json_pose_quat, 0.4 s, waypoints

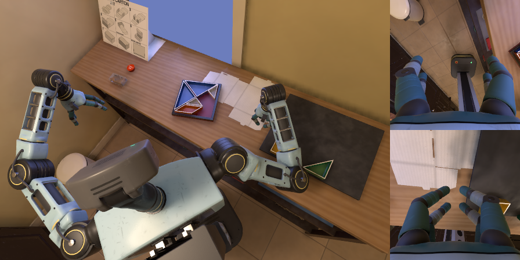R 203 -504 85, 2 0 -100, -83 -56 -2, 16, tips 18 -16 131, 19 16 131, -19 16 131, -19 -16 131. L 559 149 269, 0 0 -100, 0 -100 0, 112, tips 19 66 131, 19 -66 131, -19 -66 131, -19 66 131. Base. Camera -87 -140 963, 43 -8 -90, -47 -87 -15
{"right": {"position": [0.203, -0.504, 0.085], "rotation": [0.006, -0.884, 0.467, -0.006], "gripper": 0.016, "thumb": [0.018, -0.016, 0.131], "index": [0.019, 0.016, 0.131], "middle": [-0.019, 0.016, 0.131], "ring": [-0.019, -0.016, 0.131]}, "left": {"position": [0.559, 0.149, 0.269], "rotation": [0.000, -1.000, 0.000, 0.002], "gripper": 0.112, "thumb": [0.019, 0.066, 0.131], "index": [0.019, -0.066, 0.131], "middle": [-0.019, -0.066, 0.131], "ring": [-0.019, 0.066, 0.131]}, "base": [0.000, 0.000, 0.000]}

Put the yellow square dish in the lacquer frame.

{"right": {"position": [0.041, -0.526, 0.068], "rotation": [0.001, -0.859, 0.512, 0.000], "ring": [-0.019, -0.017, 0.131]}, "left": {"rotation": [0.000, -1.000, 0.000, 0.001]}, "base": [0.000, 0.000, -0.001]}
